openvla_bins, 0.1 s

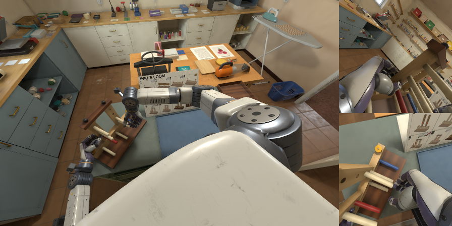R -245 67 671, -51 81 29, 37 -10 92, 25, tips 15 27 124, 20 67 126, 4 66 125, -13 68 122, -27 69 109. L -402 131 657, 48 -65 58, 87 42 -25, 16, tips 18 -32 124, 22 -63 127, 4 -63 126, -13 -63 122, -27 -59 108. Base. Camera 1611, 0 -57 -82

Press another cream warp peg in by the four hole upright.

128 127 128 128 128 128 66 128 128 128 128 128 128 128 128 128 128 128 128 128 128 128 128 128 128 128 128 128 3 128 128 128 128 128 128 128 128 128 128 128 128 128 128 128 128 128 128
